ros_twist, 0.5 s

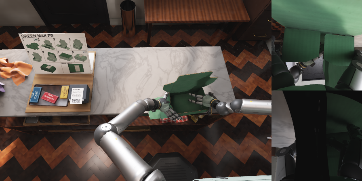R 605 -143 880, 64 14 -75, -15 99 6, 13, tips 0 -18 129, 23 79 144, 0 12 129, -23 78 145. L 539 58 891, 14 -81 -57, 99 17 0, 126, tips 0 98 129, 23 -98 131, 0 -94 134, -23 -101 131. Base. Camera 200 338 1940, 40 -2 -92, -4 -100 1

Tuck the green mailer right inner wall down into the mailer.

right_twist: {linear: {x: -0.022, y: -0.007, z: 0.016}, angular: {x: 0.02, y: -0.21, z: -0.05}}
right_gripper: {position: 0.008}
right_thumb: {thumb_x: 0.000, thumb_y: 0.000, thumb_z: 0.000}
right_index: {index_x: 0.000, index_y: 0.000, index_z: 0.000}
right_middle: {middle_x: 0.000, middle_y: -0.003, middle_z: -0.001}
right_ring: {ring_x: 0.000, ring_y: 0.000, ring_z: 0.000}
left_twist: {linear: {x: -0.001, y: -0.002, z: -0.001}, angular: {x: 0.00, y: 0.01, z: 0.01}}
left_gripper: {position: 0.126}
left_thumb: {thumb_x: 0.000, thumb_y: 0.000, thumb_z: 0.000}
left_index: {index_x: 0.000, index_y: 0.000, index_z: 0.000}
left_middle: {middle_x: 0.000, middle_y: 0.002, middle_z: 0.001}
left_ring: {ring_x: 0.000, ring_y: 0.002, ring_z: 0.002}
cmd_vel: {linear: {x: 0.000, y: 0.000}, angular: {z: 0.000}}
